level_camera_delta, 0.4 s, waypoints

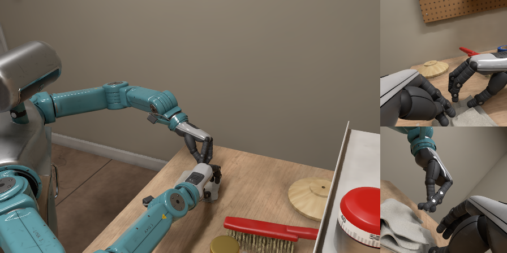R 24 613 783, 34 78 53, 42 -63 65, 25, tips 15 27 125, 21 67 125, 4 67 126. L -1 593 841, 3 83 -56, -96 19 22, 0, tips 13 -62 118, 21 -45 123, 5 -40 121. Camera 642, -2 48 88, 100 5 0

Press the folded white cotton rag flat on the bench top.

R500501500500500500504t500497501i500500501m500500500 L468495475508501489500t503515505i500497501m500491504
